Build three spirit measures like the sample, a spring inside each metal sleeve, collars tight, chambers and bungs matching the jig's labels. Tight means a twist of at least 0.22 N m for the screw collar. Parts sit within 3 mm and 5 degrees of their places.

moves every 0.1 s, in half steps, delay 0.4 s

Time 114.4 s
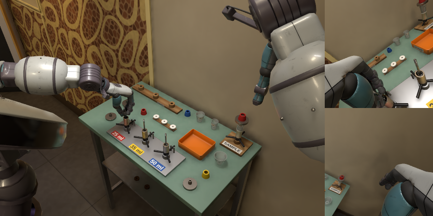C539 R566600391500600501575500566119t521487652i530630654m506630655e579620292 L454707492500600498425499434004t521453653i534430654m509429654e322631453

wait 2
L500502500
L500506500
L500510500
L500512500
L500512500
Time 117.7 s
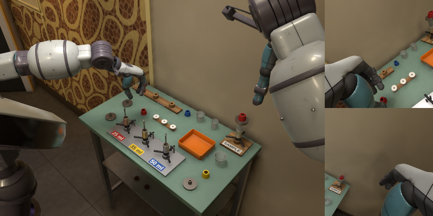C539 R566600391500600501575500566119t521487652i530630654m506630655e579619291 L469690504500600498425498434030t521467653i534417654m509417654e336633461

L530576524
L517558514
L508542506
L501524502
hold
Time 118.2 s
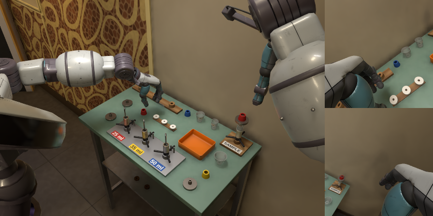C539 R566600391500600500575500566119t521487652i530630654m506630655e579620291 L484711514499600498425498434037t521470653i534413654m509413654e354641468

hold
hold
L505512493
L508524488
L510540487501498502500
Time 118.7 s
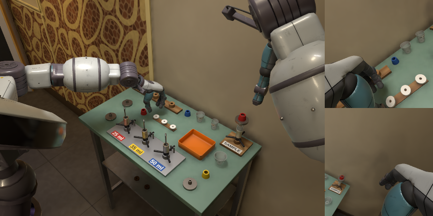C539 R566600391500600501575500566119t521487652i530630654m506630655e579620292 L486720516500600498425499434037t521470653i534413654m509413654e357644469

L506544492
L503542497
L500534500
L500524500
L500516500
